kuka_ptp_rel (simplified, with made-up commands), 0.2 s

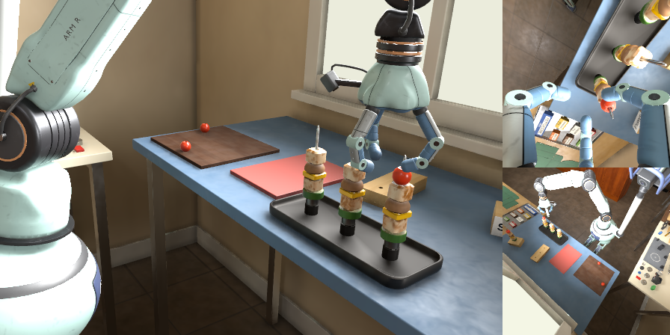R joints 39 22 77 7 74 -50, 419 -328 176, 0 0 -100, 99 17 0, 49, tips 0 -33 133, 28 16 133, -28 16 133. Torso joints 190. Base. Camera -32 -816 405, 41 84 -35, 90 -43 3

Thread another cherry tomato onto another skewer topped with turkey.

PTP_REL {A1 0.85, A2 -5.98, A3 9.54, A4 0.22, A5 -3.45, A6 -1.32}
GRIP(50.1)
